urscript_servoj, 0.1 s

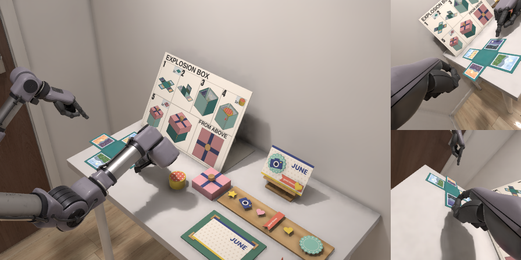R joints 40 -6 64 42 -85 -67, 631 -63 19, 7 23 -97, 27 93 24, 0, tips 33 78 94, 26 110 121, 5 40 64, -11 37 58, -27 36 54. L joints 23 10 106 24 -89 -12, 573 274 90, 5 -5 -100, -93 35 -6, 0, tips 33 -78 95, 26 -106 124, 5 -40 64, -11 -37 59, -27 -36 55. Torso joints 558. Base. Camera -21 -960 974, 57 57 -59, 70 -72 -1
servoj([0.7044, -0.1108, 1.1185, 0.7373, -1.4857, -1.1681]) # right
rq_move(255) # right
set_thumb([0.033, 0.078, 0.094]) # right
set_index([0.026, 0.110, 0.121]) # right
set_middle([0.005, 0.040, 0.064]) # right
set_ring([-0.011, 0.037, 0.058]) # right
set_little([-0.027, 0.036, 0.054]) # right
servoj([0.3972, 0.1765, 1.8480, 0.4254, -1.5620, -0.2147]) # left
rq_move(255) # left
set_thumb([0.033, -0.078, 0.095]) # left
set_index([0.026, -0.106, 0.124]) # left
set_middle([0.005, -0.040, 0.064]) # left
set_ring([-0.011, -0.037, 0.059]) # left
set_little([-0.027, -0.036, 0.055]) # left
set_torso([0.558])
set_base([0.000, 0.000, 0.0000])

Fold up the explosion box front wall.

servoj([0.6822, -0.1524, 1.1163, 0.7288, -1.4608, -1.1803]) # right
set_thumb([0.033, 0.078, 0.095]) # right
set_ring([-0.011, 0.037, 0.059]) # right
set_little([-0.027, 0.036, 0.055]) # right
servoj([0.4082, 0.2252, 1.7821, 0.5942, -1.5040, -0.3507]) # left
set_index([0.026, -0.110, 0.121]) # left
set_middle([0.005, -0.040, 0.065]) # left
